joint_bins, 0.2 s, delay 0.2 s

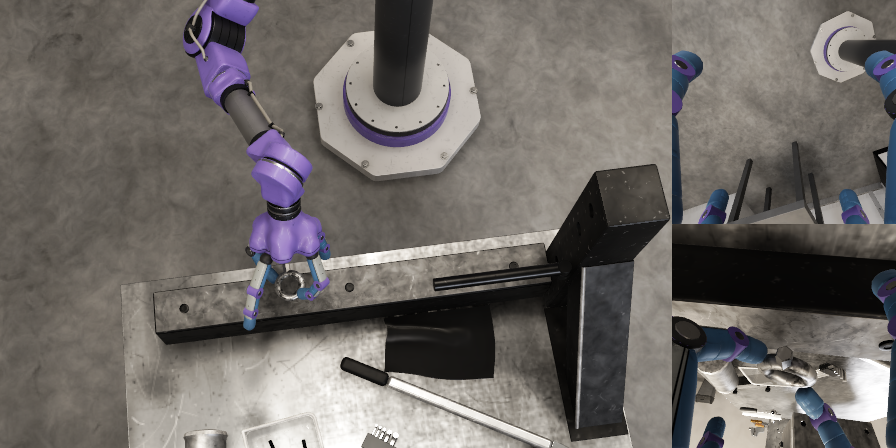R joints 24 50 90 67 -103 2, 664 -636 153, 46 -25 -85, 81 50 29, 49, tips 0 -35 167, 115 0 177, -3 34 168, -115 0 177. L joints 24 142 125 -66 103 -102, 329 363 459, 0 0 -100, 0 -100 0, 195, tips 0 110 179, 110 0 179, 0 -110 179, -110 0 179. Camera 1147 -743 1872, -30 13 -94, 46 89 -2

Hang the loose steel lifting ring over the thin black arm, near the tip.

130 132 123 146 141 129 45 128 128 128 128 128 128 128 128 128 128 128 128 128 128 128 128 128 128 255 128 128 128 128 128 128 128 128 128 128 128 128
